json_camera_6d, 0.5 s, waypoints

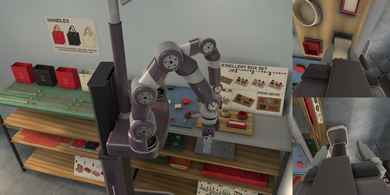R 269 198 1222, 5 82 57, -15 57 -81, 94. L 401 119 1655, 6 82 57, -30 56 -78, 47. Base. Camera 1122, -6 -82 -57
{"right": {"position": [0.269, 0.198, 1.222], "rotation": [0.987, 0.040, -0.154, -0.149, 0.568, -0.810], "gripper": 0.094}, "left": {"position": [0.401, 0.119, 1.655], "rotation": [0.953, 0.125, -0.276, -0.298, 0.556, -0.776], "gripper": 0.047}, "base": [0.000, 0.000, 0.000]}

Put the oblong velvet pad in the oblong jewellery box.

{"right": {"position": [0.269, 0.198, 1.222], "rotation": [0.987, 0.039, -0.154, -0.149, 0.568, -0.809], "gripper": 0.094}, "left": {"position": [0.400, 0.119, 1.655], "rotation": [0.953, 0.125, -0.276, -0.298, 0.557, -0.776], "gripper": 0.062}, "base": [0.000, 0.000, 0.000]}
